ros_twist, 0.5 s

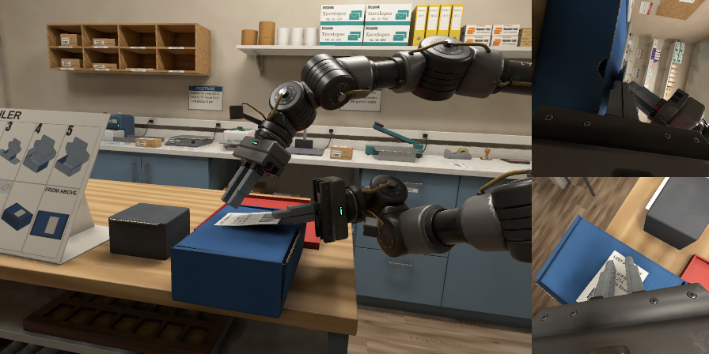R 805 -34 127, 43 42 -80, 69 -72 0, 17. L 717 -35 101, 88 46 -12, 14 -1 99, 0. Base. Camera 621 566 298, 20 -96 -20, -98 -21 4

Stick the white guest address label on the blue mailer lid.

right_twist: {linear: {x: 0.000, y: 0.000, z: -0.020}, angular: {x: 0.00, y: 0.00, z: 0.00}}
right_gripper: {position: 0.027}
left_twist: {linear: {x: 0.000, y: 0.000, z: 0.000}, angular: {x: 0.00, y: 0.00, z: 0.00}}
left_gripper: {position: 0.000}
cmd_vel: {linear: {x: 0.000, y: 0.000}, angular: {z: 0.000}}
